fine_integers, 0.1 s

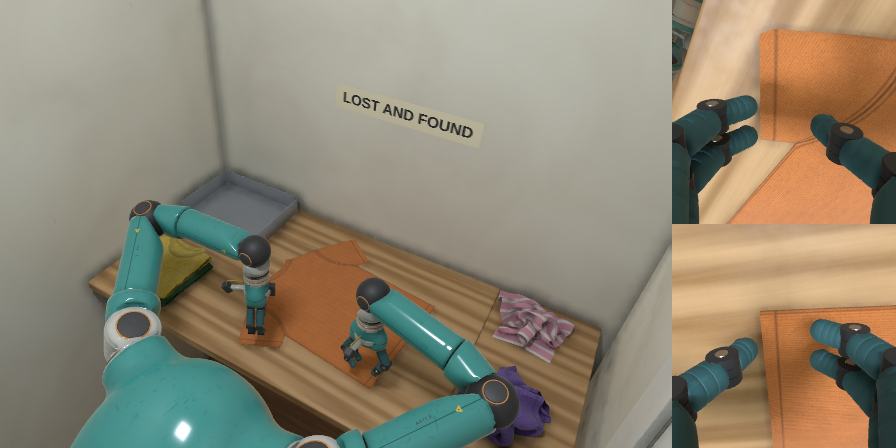R 434 -121 871, 0 0 -100, 0 100 0, 35, tips 0 -27 146, 12 26 147, -12 26 147. L 384 160 872, 0 0 -100, 86 52 0, 36, tips 0 27 145, 12 -26 146, -12 -26 146. Base. Camera -229 -465 1885, 65 43 -63, 58 -81 4
43409,-12133,87093,-6,31410,6,3537,0,-2685,14563,1152,2562,14675,-1152,2562,14675,38393,16034,87170,-15424,-27344,-58,3569,0,2698,14536,1151,-2581,14642,-1151,-2580,14642,0,0,0

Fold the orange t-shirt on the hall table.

43409,-12133,85893,-2,31404,-1,3569,0,-2674,14616,1152,2599,14683,-1152,2600,14683,38456,16110,85970,-15422,-27340,-44,3602,0,2731,14543,1152,-2618,14650,-1152,-2618,14650,1,-14,0
